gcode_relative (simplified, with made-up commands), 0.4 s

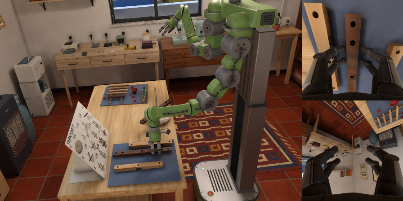R 364 -654 466, 54 -47 -69, 66 75 0, 70, tips 18 -43 147, 18 43 146, -18 43 146, -18 -43 147. L 525 272 28, 0 0 -100, 2 100 0, 37, tips 18 27 146, 18 -26 146, -18 -26 146, -18 26 146. Base. Camera 538 1445 1032, -1 -87 -50, -100 5 -7

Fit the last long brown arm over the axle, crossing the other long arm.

T1 G91 G1 X0.0 Y0.0 Z0.0 A0.0 B0.0 C0.0 S69.8
T2 G91 G1 X0.3 Y0.1 Z-0.5 A0.0 B0.0 C0.0 S24.7
T2 M100 (thumb) 0.0 -5.4 0.0
T2 M100 (index) 0.0 5.6 0.2
T2 M100 (middle) 0.0 1.9 0.4
T2 M100 (ring) 0.0 -7.8 0.3
